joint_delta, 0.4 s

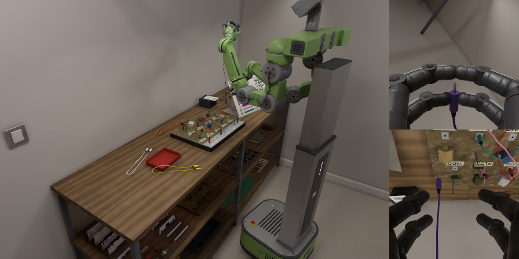R joints -27 -28 75 78 28 -111 -42, 526 -14 254, 57 12 -82, -21 98 0, 60, tips 18 -38 147, 18 38 146, -18 38 147, -18 -38 147. L joints -4 0 74 75 88 -65 37, 557 -30 702, 47 -81 35, -55 -58 -61, 0, tips 18 7 129, 18 -4 129, -18 -10 129, -18 12 130. Torso joints 823. Base. Camera -598 1426 921, 64 -61 -47, -69 -72 0

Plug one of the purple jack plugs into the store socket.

R500500500500500500500501t500501500i500500500m500500500r500500500 L500500500500500500500500t500494496i500510493m500510494r500490494 B500500500
